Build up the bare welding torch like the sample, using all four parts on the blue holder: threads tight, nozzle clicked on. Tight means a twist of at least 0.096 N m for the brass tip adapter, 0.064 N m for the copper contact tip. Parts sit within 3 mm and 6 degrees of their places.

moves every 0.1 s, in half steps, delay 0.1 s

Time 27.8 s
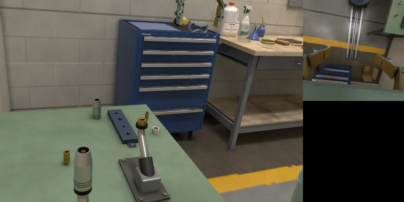C523 R555541567500600500406500465176e592397472

hold
B500500503
B500500511
B500500522
B500500534
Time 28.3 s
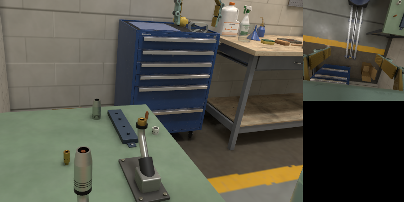C523 R551541566500600500407500463176e590397471

B500500544
B500500553
B500500561
B500500567
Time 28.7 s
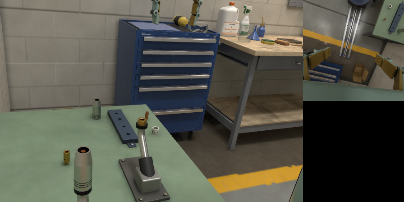C523 R523541552500600500413500450176e577398465

B500500572
B500500575
B500500577
B500500578
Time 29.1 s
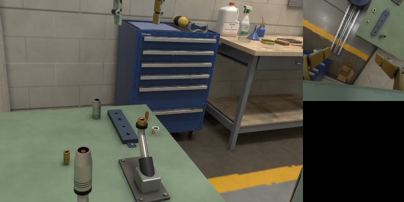C523 R485541524501600500427501432176e557398451

B500500576
B500500573
B500500567
B500500561
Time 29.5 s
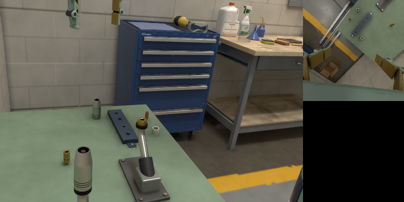C523 R453541486501600501444501417176e540398432

B500500554
B500500545
B500500534
B500500523
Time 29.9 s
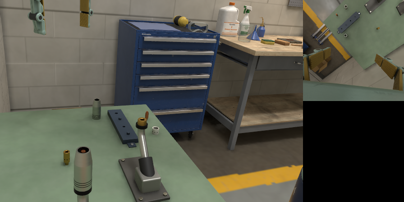C523 R438541460501600501456501410176e531398415

B500500512
hold
hold
hold
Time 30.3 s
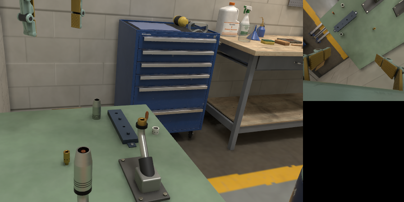C523 R435541451500600501460501408176e529397411

hold
R508514481500492500460
R518530458500482500460
R526546435500472500460
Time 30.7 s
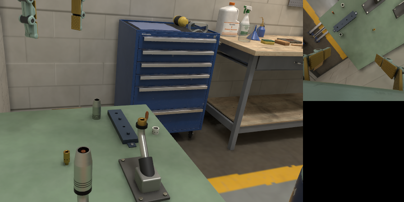C523 R436543449500600500464500407172e529397411

R531554425500466500460
R532560420500462500460
R532562420498462500460
R532564422498462500460
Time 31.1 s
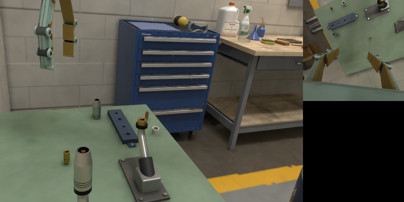C523 R442555432500600501491501400116e529395404

R531564425498462500460
R533566424498462500460
R531570427498462498460
R529574431498462498473
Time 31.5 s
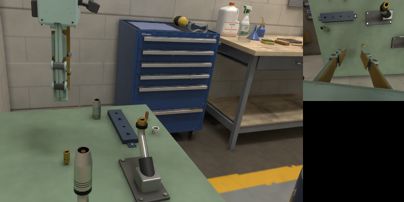C523 R449570416500600501520501402058e526396397

R526576437498464500500
R523572447498464500500
R516566462498464500500
R508552479498470500500
